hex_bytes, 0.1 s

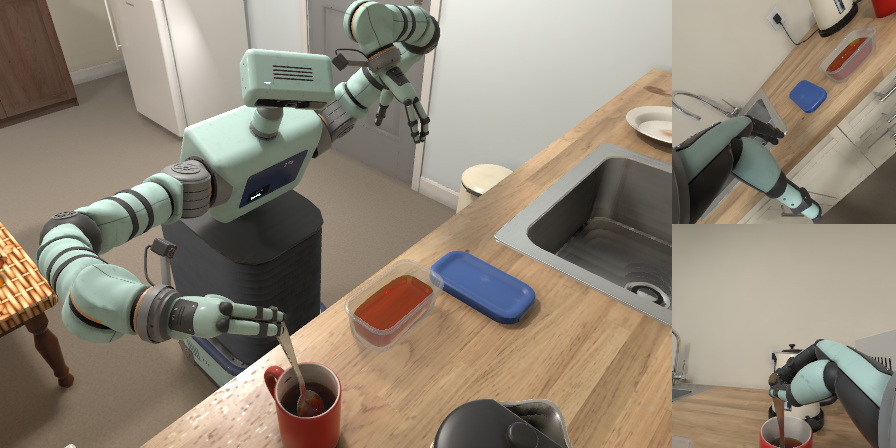R -71 444 400, 88 43 21, 44 -58 -69, 0, tips 12 34 104, 20 42 105, 5 43 105. L 119 452 899, 0 100 0, -71 0 70, 81, tips 13 10 103, 18 -89 104, 3 -90 105. Camera 616, 0 60 80, 100 0 0

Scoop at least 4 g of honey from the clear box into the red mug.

807801819800800800FFA800800800800800800800800800800800800800800800000800800800800800800800800800
